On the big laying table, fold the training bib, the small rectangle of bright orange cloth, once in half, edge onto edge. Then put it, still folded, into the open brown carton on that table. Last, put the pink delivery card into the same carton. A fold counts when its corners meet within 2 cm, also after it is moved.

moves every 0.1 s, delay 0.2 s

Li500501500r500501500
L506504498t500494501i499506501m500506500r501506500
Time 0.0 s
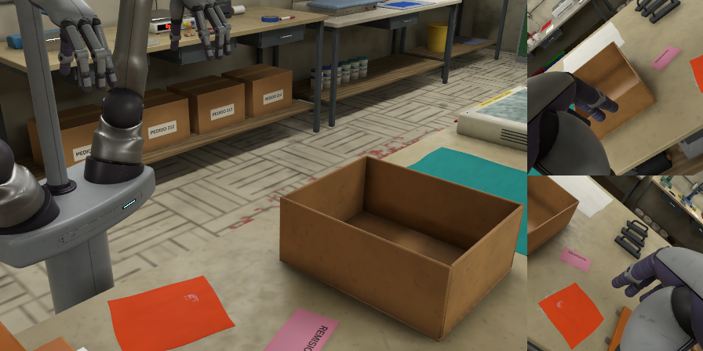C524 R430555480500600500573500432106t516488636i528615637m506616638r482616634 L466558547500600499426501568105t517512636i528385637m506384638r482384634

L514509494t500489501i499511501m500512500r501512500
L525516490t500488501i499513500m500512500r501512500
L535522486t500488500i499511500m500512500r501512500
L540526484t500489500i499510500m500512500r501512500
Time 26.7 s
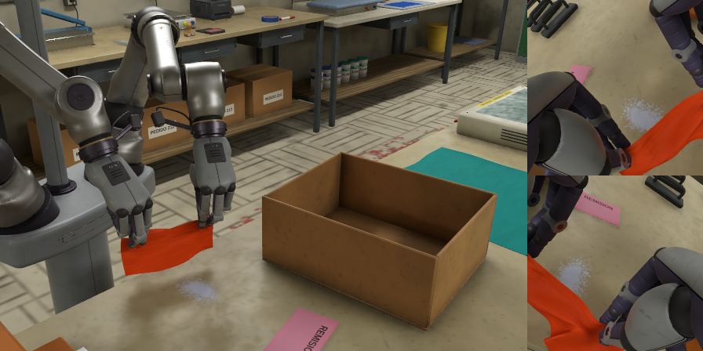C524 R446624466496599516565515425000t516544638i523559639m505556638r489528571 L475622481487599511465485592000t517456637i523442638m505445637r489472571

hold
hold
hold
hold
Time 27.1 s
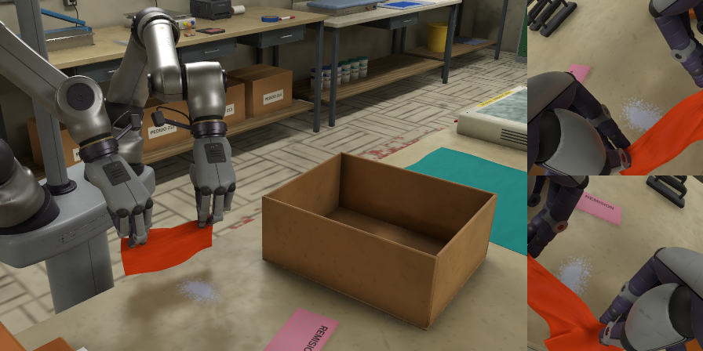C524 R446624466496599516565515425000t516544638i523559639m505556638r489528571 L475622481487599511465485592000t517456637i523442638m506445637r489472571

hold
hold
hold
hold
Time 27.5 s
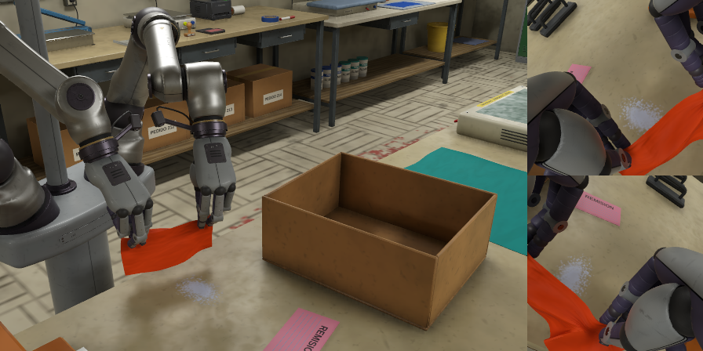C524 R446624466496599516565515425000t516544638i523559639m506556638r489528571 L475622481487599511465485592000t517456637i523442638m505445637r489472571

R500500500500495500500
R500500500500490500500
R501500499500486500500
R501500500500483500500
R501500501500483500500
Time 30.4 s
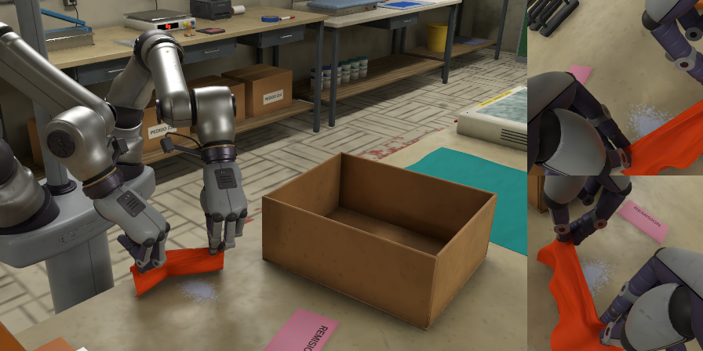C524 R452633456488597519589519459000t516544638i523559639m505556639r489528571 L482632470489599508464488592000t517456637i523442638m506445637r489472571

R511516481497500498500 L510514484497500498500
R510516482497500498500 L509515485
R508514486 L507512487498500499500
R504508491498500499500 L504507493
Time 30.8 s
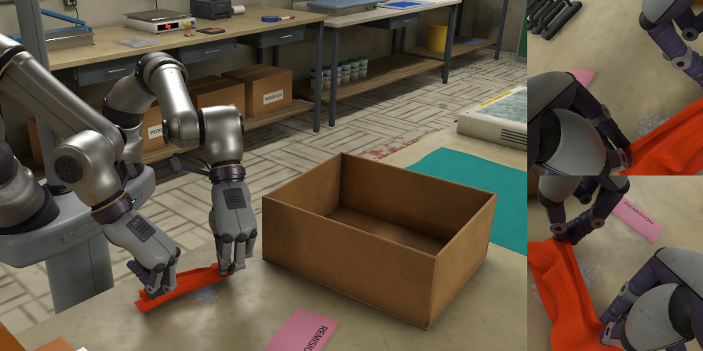C524 R458640447490598516590516459000t516544638i523559639m505556639r489528571 L487639462492600505464493593000t517456637i523442638m505445637r489472571

L502502498
hold
R500500500
hold
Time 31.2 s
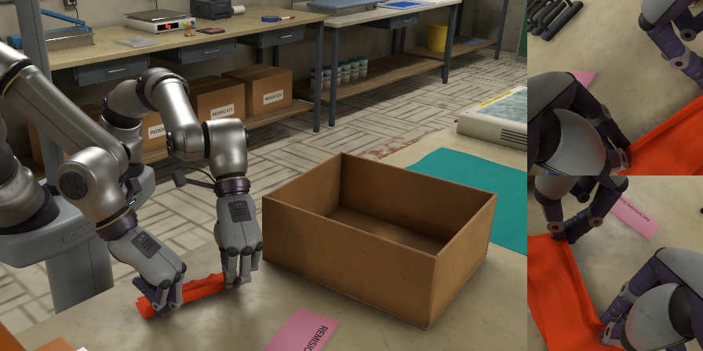C524 R459643444491599514590514458000t516544638i523559639m506556639r489528571 L488641460493600503464494593000t517456637i523442638m506445637r489472571

R500499501 L499498501
R498491504 L498491504
R497482507 L497482507499500499500
R496474510499500499500 L495474509
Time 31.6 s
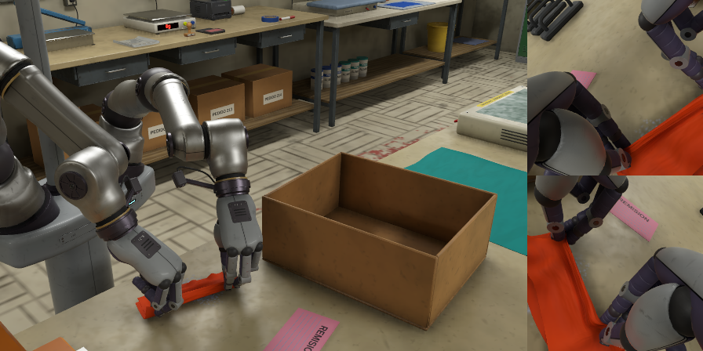C524 R459643445491599514590514458000t516544638i523559639m505556639r489528571 L488641460493600503464494593000t517456637i523442638m506445637r489472571

R495469511498500499500 L495469510498500499500
R496465511498500499500 L496464510497499498500
R498463509498500499500 L498462510497499497500
R500460508498499498500 L498461509497499497500
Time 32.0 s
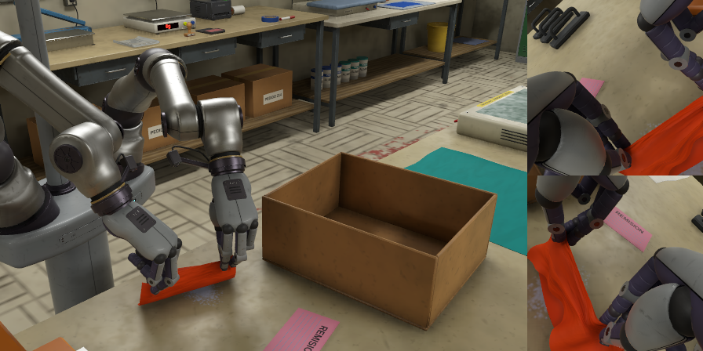C524 R457631449493599511590511458000t516544638i523559639m505556638r489528571 L486629464495600500463498593000t517456637i523442638m505445637r489472571

R502459507497499498500 L500459508496499496500
R505458508496499498500 L503457509495498496500
R508458509496498498500 L507458511494498495500
R513459511496497497500 L511460514495498495500
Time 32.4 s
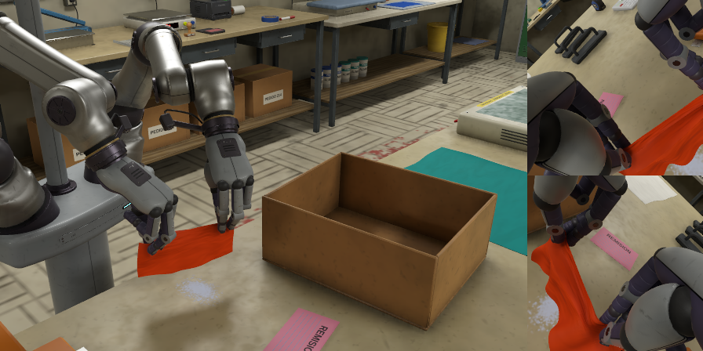C524 R458613452496600507591507458000t516544638i523559639m505556638r489528571 L486611468500600495462505592000t517456637i523442638m506445637r489472571

R518461515496497497500 L515461517495497495500
R523465519496497497500 L522465521496496496500
R529469522496497497500 L527469525497496496500
R535477523496497497500 L532477527497496496500
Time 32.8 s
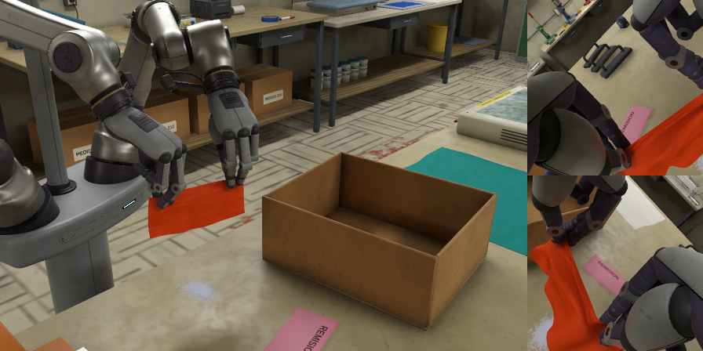C524 R464595457500600500592500462000t516544638i523559639m506556638r489528571 L492593474508599487459515590000t517456637i523442638m505445637r489472571

R539483525496497497500 L536482528497495496500
R541488525496497497500 L539488527498495496500
R542492524496497496500 L540492526499496496500
R543495522496497496500 L541496525499496496500
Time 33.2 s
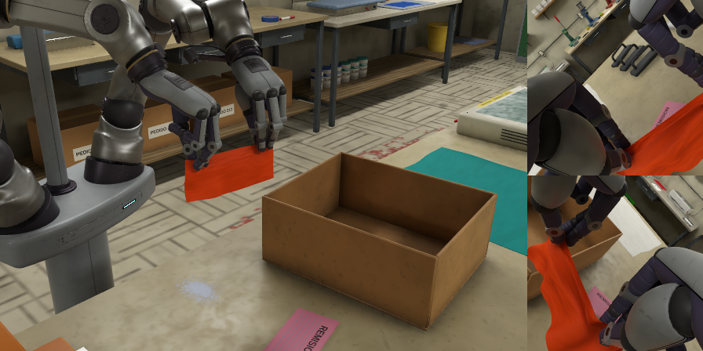C524 R480585468504600494594494466000t516544638i523559639m505556638r489528571 L506583486515597483453522586000t517456637i523442638m505445637r489472571

R543497522497497497500 L541497525499496497500
R542500521497497497500 L540500524499496497500
R541503520497497497500 L539503522500496498500
R541506520498497497500 L538505521500496498500
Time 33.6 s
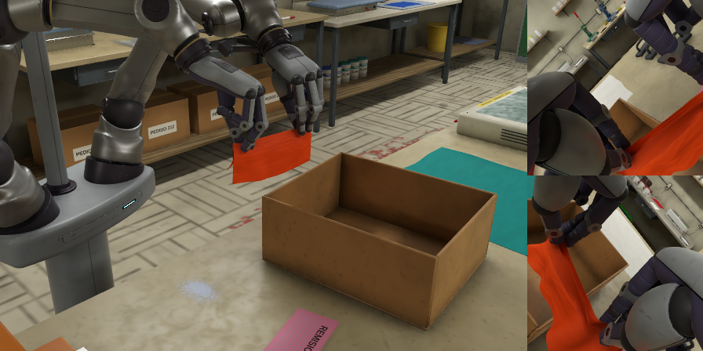C524 R499583478509599489595488471000t516543638i523559639m506556638r489528571 L524581498521596483450525583000t517456637i523442638m506445637r489472571

R540510518499498498500 L538510520501496498500
R536514516500498499500 L534514518502497499500
R533520514501498500500 L531520516504497501500
R527524511502498501500 L525523512505497501500
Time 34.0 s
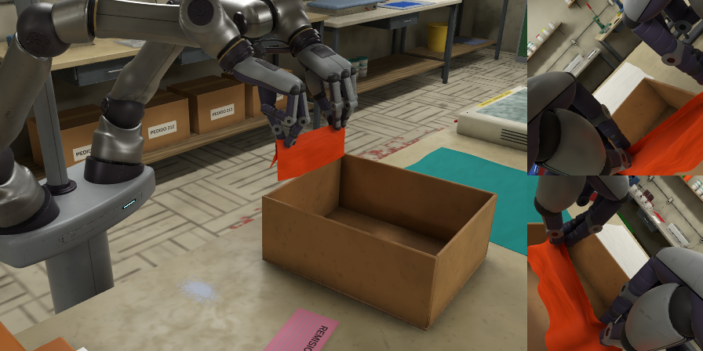C524 R517587487512598487595485474000t516543638i523558639m505556638r489528571 L541585508524596485446526580000t517456637i523442638m505445637r489472571

R520526506502499502500 L519526507505497502500
R513523503502500502500 L513523504505498502500
R507517501502500502500 L507518502504499502500
R502508500502500501500 L502509500
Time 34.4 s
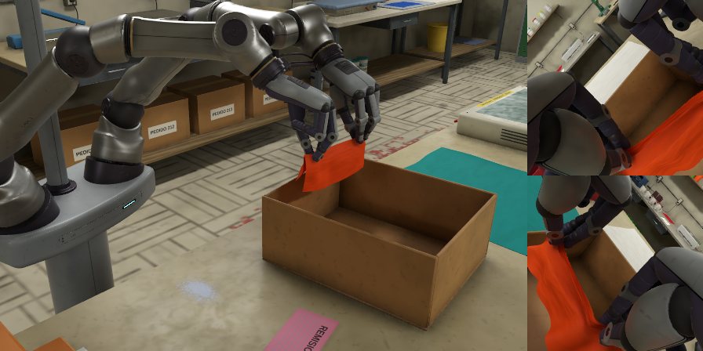C524 R527597492510599490596488476000t516543638i523558639m506556638r489528571 L551595513522597493442519579000t517456637i523442638m506445637r489472571

hold
hold
L500500500
R500500500
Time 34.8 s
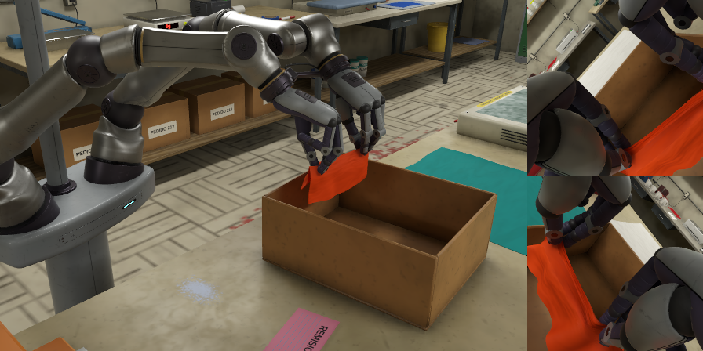C524 R528601492509599492596490476000t516543638i523558639m505556638r489528571 L552599513520598495441516579000t517456637i523442638m506445637r489472571

hold
hold
hold
hold
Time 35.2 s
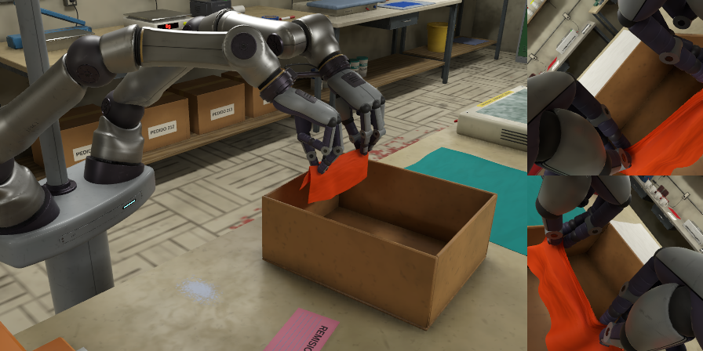C524 R528601492509599492596490476000t516543638i523558639m505556638r489528571 L552599513520598495441516579000t517456637i523442638m505445637r489472571

hold
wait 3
R500509500501500501500 L500509500501500502500
R500519500503500503500 L500519500503500504500
R500527500505500504500 L500528500505500504500
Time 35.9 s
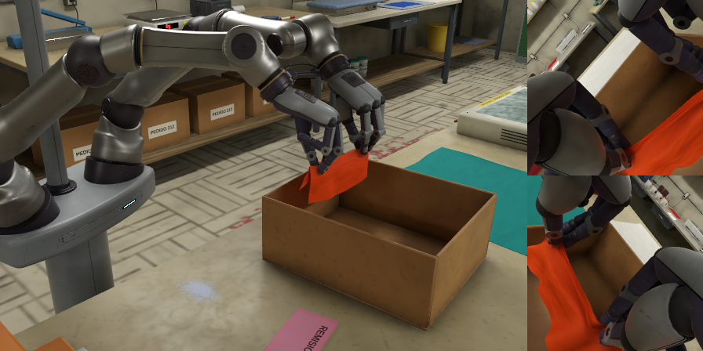C524 R528601492509599493596490476000t516544638i523558639m505556638r489528571 L552599513520598495441516579000t517456637i523442638m506445637r489472571

R500530500506501505500 L500530500505500505500
R500532499505501505500 L500531500505500505500
R500531499505500504500 L501531500505500505500
R501530499504500503500 L501530499504500504500
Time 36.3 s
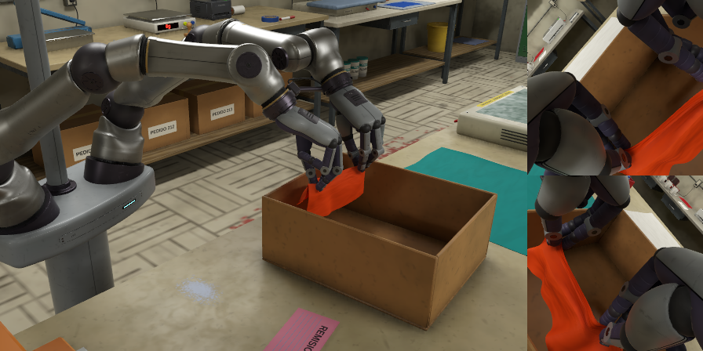C524 R528613492502600500597498474000t516544638i523559639m505556638r489528571 L551611513513599502440506580000t517456637i523442638m505445637r489472571

R503528497503500503500 L503529497
R507524493501500501500 L507523493500500499500
R511519488498500498500 L511520489497500497500
R513515485497500497500 L513515486495500496500
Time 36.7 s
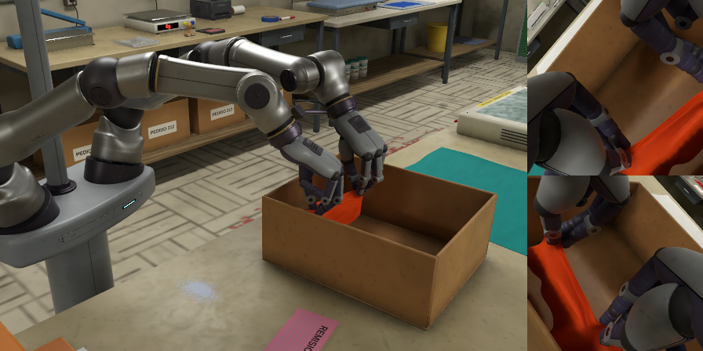C524 R529626491497600505597504474000t516544638i523559639m506556638r489528571 L552624513508599507440500580000t517456637i523442638m505445637r489472571

R514512485496500496500 L514512485494500495500
R515513485495500496500 L515513485494500494500
R515512485495500496500 L515513486494500493500
R514513485496500496500 L514514486494500494500
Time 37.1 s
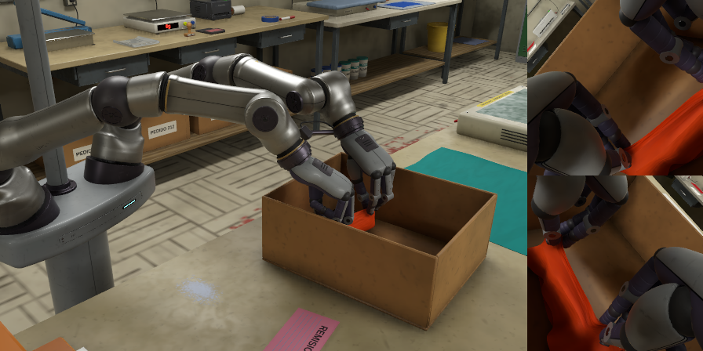C524 R535633485502600500597498474000t516544638i523559639m505556638r489528571 L558631506515599499440510580000t517456637i523442638m506445637r489472571

R513513487496500496500 L512514487494500495500
R511514489496500496500 L511514489495500496500
R508512492497500497500 L508512492497500496500
R505507495 L505508495498500498500
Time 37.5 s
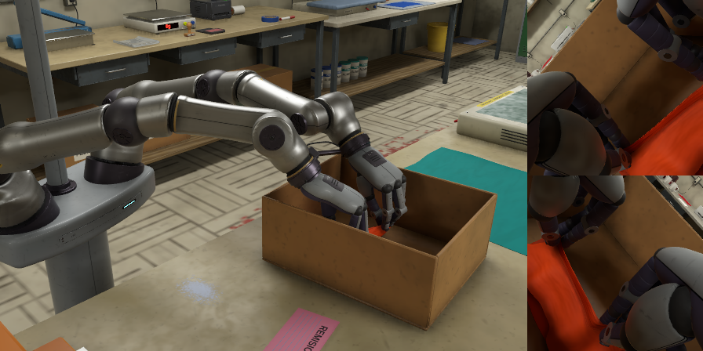C524 R541639479507600494596491475000t516544638i523559639m505556638r489528571 L565637500523597491442521578000t517456637i523442638m506445637r489472571

hold
hold
hold
R500500500
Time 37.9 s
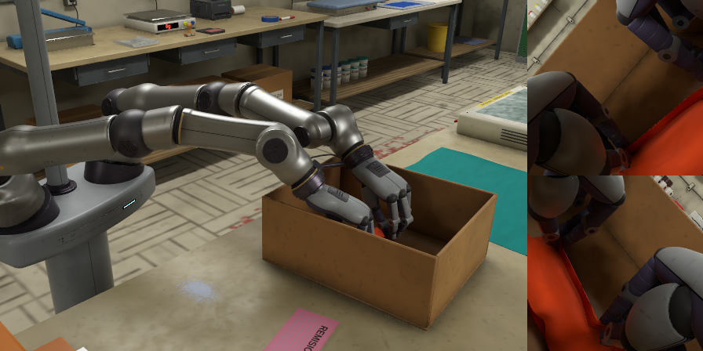C524 R543641477509599492596489475000t516543638i523558639m505556638r489528571 L566639498525596489442524578000t517456637i523442638m506445637r489472571

hold
Rt504529488i499485494m500488493r500500501 Lt502476490i499513495m500508495r500500501
Rt502511495i500498498m500501497r500500508 Lt500492496i500497500m500496499r500500508
Rt501491498i501512500m500517500r500500513 Lt499510500i501488500m500483501r500500513
Rt501485499i502517499m500515499r500501513 Lt499518500i502484499m500484500r500499513
Rt500480500i502516499m500517500r500503510 Lt499520501i501486500m500482501r500497510
Rt500488500m500508500 Lt500511500m500491500
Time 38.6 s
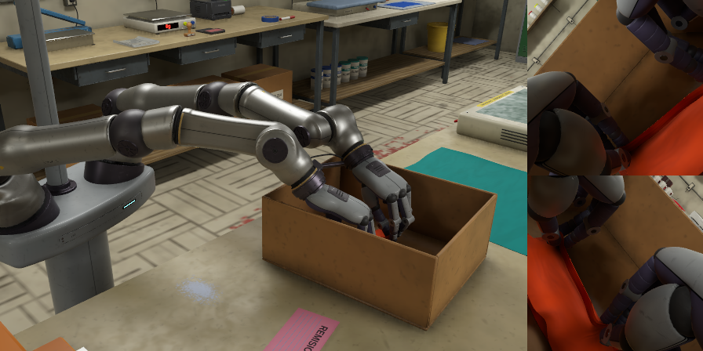C524 R543641477509599492596489475007t517542636i524565639m506565638r489528580 L566639498526596489442524578007t517459636i524435638m506435637r489472581

Ri500503500 Li500497500
hold
Ri500499500
hold
